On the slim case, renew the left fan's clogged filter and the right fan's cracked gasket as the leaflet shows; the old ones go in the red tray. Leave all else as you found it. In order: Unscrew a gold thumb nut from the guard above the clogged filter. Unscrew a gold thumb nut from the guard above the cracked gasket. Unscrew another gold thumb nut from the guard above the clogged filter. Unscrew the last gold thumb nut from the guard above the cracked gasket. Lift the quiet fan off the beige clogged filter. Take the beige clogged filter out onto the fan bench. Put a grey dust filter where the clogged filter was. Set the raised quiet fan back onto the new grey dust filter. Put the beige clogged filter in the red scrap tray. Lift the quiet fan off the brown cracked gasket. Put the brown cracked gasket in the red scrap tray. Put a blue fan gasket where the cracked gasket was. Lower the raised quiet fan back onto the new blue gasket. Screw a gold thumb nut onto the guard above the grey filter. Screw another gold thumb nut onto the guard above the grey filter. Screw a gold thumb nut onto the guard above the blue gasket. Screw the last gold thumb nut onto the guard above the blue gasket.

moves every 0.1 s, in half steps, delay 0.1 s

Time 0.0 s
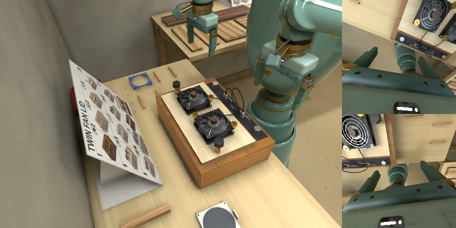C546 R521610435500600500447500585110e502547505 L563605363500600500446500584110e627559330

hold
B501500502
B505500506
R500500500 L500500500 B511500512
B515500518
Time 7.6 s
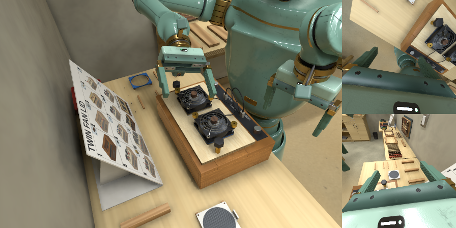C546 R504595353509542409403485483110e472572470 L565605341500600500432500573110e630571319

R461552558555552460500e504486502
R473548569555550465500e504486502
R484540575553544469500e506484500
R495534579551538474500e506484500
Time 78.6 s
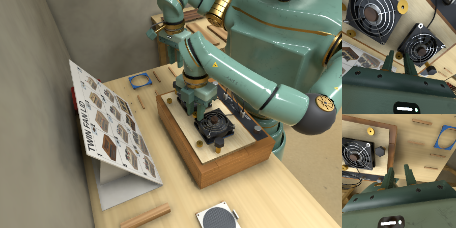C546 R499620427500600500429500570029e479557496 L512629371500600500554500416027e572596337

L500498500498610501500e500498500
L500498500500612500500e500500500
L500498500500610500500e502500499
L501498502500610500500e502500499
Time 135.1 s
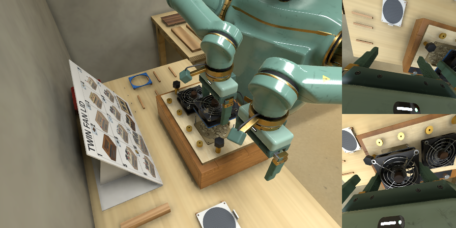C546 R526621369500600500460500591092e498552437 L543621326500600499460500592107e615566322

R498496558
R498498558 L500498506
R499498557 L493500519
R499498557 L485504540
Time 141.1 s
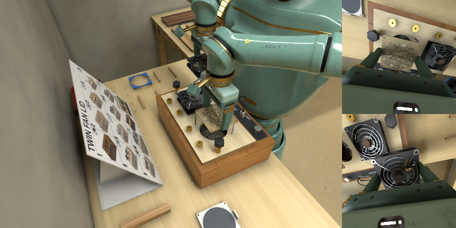C546 R523619420501600500460500592092e485546479 L527622363500600500461500592091e595559332

L567492412
L566494408
L566496408
L567498407
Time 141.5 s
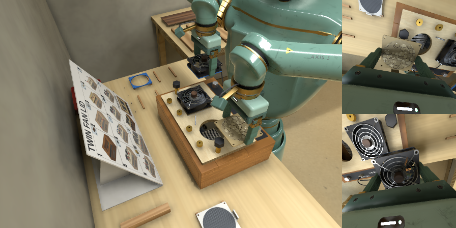C546 R523619420501600500460500592092e485546479 L541621344499600500460500592091e614563323

L567510407
L560530413
L541564440
L522596470
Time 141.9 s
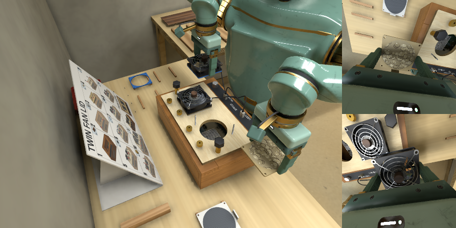C546 R523619420500600500460500592092e485546479 L555625325500600500460500592091e627571319

L511612488
L508612493
L503610495
L499606496
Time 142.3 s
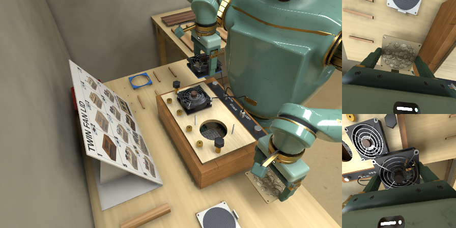C546 R523619420500600500460500592092e485546479 L557649322501600500460500592091e627584316

L497584500
L500558503
L503534503
L503518500
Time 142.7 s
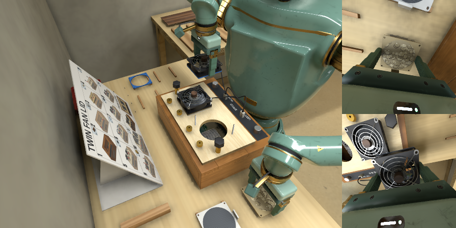C546 R523619420500600500460500592092e485546479 L557666322500600500460500592091e626591315

hold
L500500500500500500516
hold
hold
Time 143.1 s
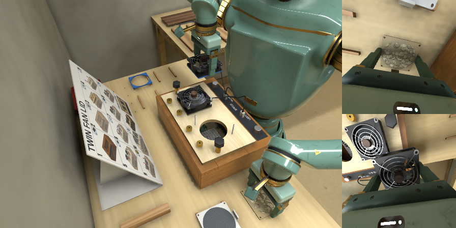C546 R523619420500600500460500592092e485546479 L557667321500600500460500592107e626592315

L501500502
hold
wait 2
L501484502
L501468502
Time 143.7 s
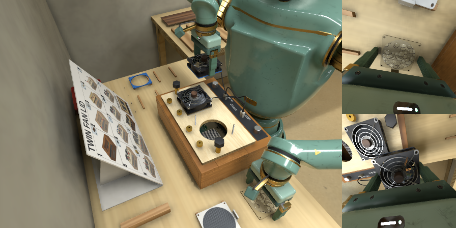C546 R523619420500600500460500592092e485546479 L557667322500600500461500592107e626591315

L501452502
L496446495
L462458478e464472505
L422474459e426486507
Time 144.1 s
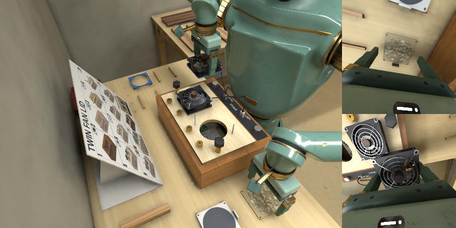C546 R523619420500600500460500592092e485546479 L556657321500600500460500592107e624586315

L401480451e404494512
L401482451500502500500e404502518
L407480454
L416484459
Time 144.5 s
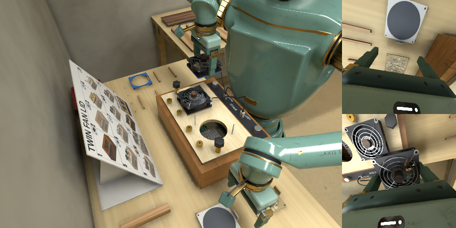C546 R523620420500600500460500592092e485546479 L535653310501600501461500592107e603586319

L440500471
L467516484
L488516492
hold
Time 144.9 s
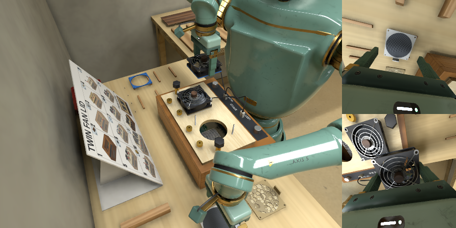C546 R523619420500600500460500592092e485546479 L524653304501600501461500592107e593589323

hold
hold
hold
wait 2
L500514503500502500500
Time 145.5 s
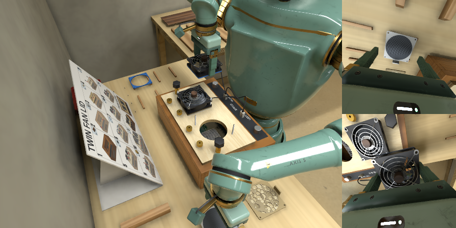C546 R523619420500600500460500592092e485546479 L524654304500600500461500592107e593589323

L498530504
L498536501
L500534500
L500532500
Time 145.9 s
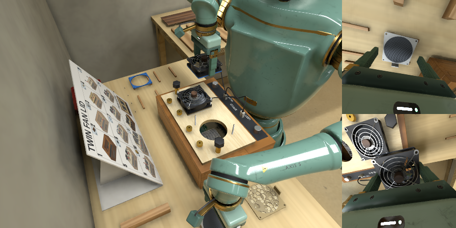C546 R523619420501600500460500592092e485546479 L523660304500600500462500592107e592594323

L500528500
L500518503
hold
hold
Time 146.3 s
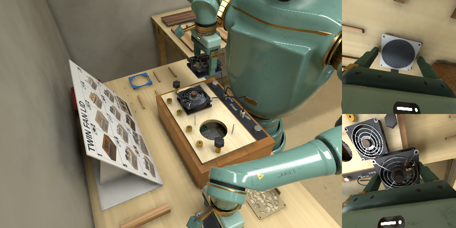C546 R523619420500600500460500592092e485546479 L523666304500600500462500592107e591596323

L503498500500500500460
L502498499500500500460
L500498500500500500460
L500498503500500500490
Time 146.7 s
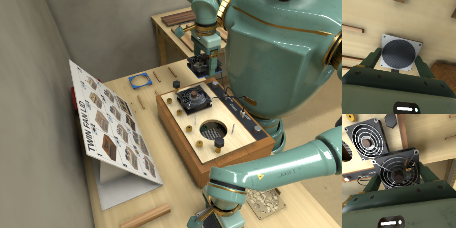C546 R523619420500600500460500592092e485546479 L523665304500600500462500592091e592596323

L501498502498500501490
L500498500498500501490
hold
hold
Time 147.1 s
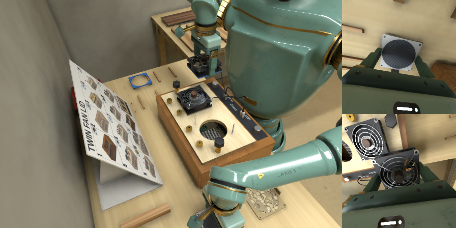C546 R523619420500600500460500592092e485546479 L523665304500600499462500592091e592596323

hold
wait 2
L503490500
L503480500
L500472500
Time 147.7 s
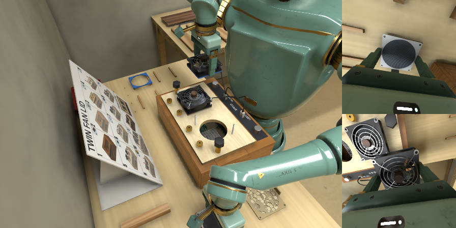C546 R523619420501600500460500592092e485546479 L523663304500600499462500593091e592595323

L501462502
L501440510
L502416517e506450500
L503400519e507438505
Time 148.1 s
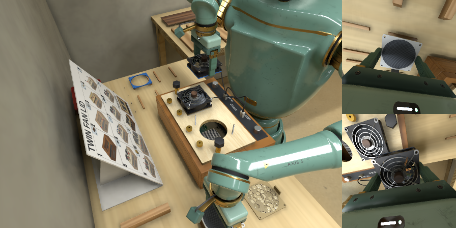C546 R523619420501600500460500592092e485546479 L523651306499600499462501592091e594588323

L502390520502500499500
L503388521
L505392530
L508418557
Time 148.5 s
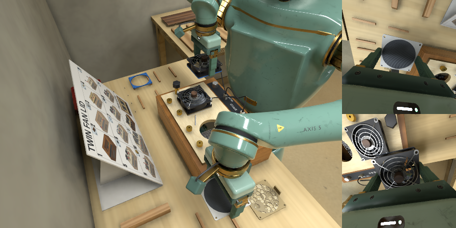C546 R523620420501600500460500592092e485546479 L524627311500600500462500592091e595575325

L510448587
L506478604502498499500
L504498611
L508506612
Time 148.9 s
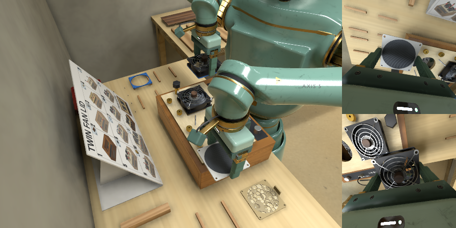C546 R523619420501600500460500592092e485546479 L525621332500600499461501592091e597567327

L513508611
L511506613
L507506611
L502508594
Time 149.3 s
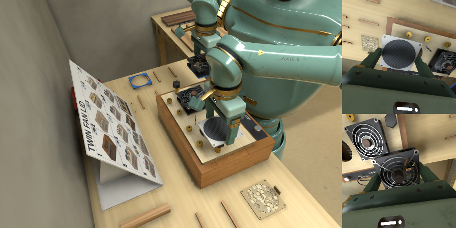C546 R523619420500600500460500592092e485546479 L527622356500600499461501592091e594562331

L501514568
L502524538
L502530514500498500500
L500520503500498500500
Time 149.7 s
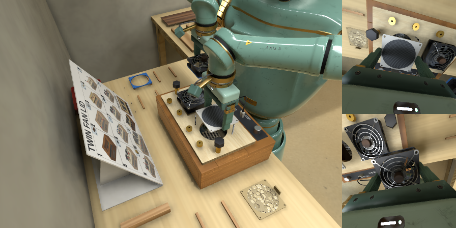C546 R523619420500600500460500592092e485546479 L527627365500600499460501592091e591562333

hold
L501500502
hold
hold
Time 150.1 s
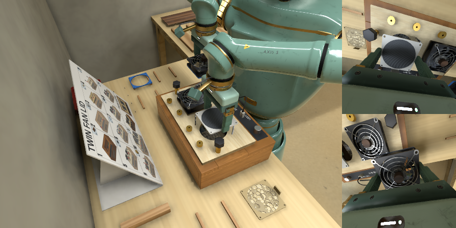C546 R523619420500600500460500592092e485546479 L527628365500600500460500592091e590563332

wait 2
L496498501
L492500499
L494506500
L497512500
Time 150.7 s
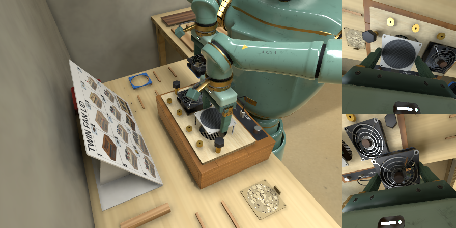C546 R523619420500600500460500592092e485546479 L526629365500600500460500592091e589563333

L498510501
L500502500
hold
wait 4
L501516502
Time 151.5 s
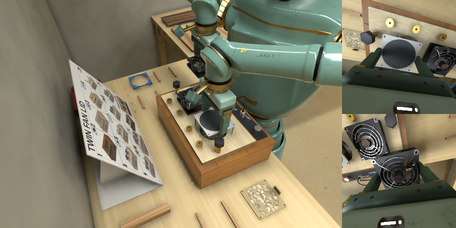C546 R523619420500600500460500592092e485546479 L525630365500600500460500592091e589564333

L501534502
L501542502
L500538503
L500526503
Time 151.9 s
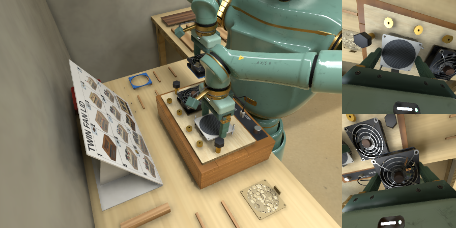C546 R523620420501600500460500592092e485546479 L525637365501600500460500592091e587568331

L498514501
hold
L500504503500500500516
hold
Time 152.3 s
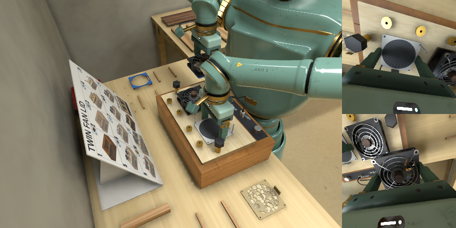C546 R523619420500600500460500592092e485546479 L525640365500600500460500592091e587569331

L498504501
hold
hold
hold
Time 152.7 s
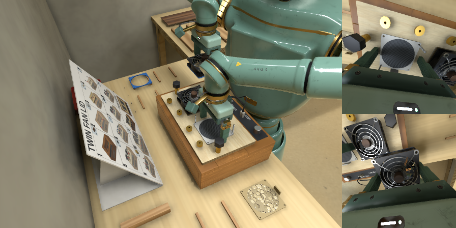C546 R523619420500600500460500592092e485546479 L525640366500600500460500592106e587569331

R500498484 L502488499
R501498467 L502468499
R504496456 L502446499
R507496451 L504432499500500503500
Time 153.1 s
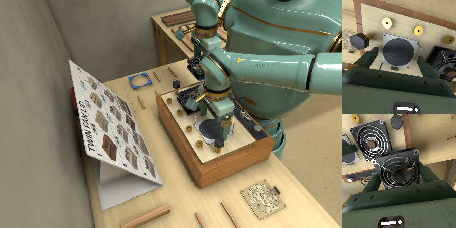C546 R523619414501600501460500592092e486545473 L525633366500600500460500592107e588566332

R505498448498500501500 L520432480497500508500
R504500444 L537440454493500514500
R505500442 L555462433492500518500
R507500444 L566488421492500518500
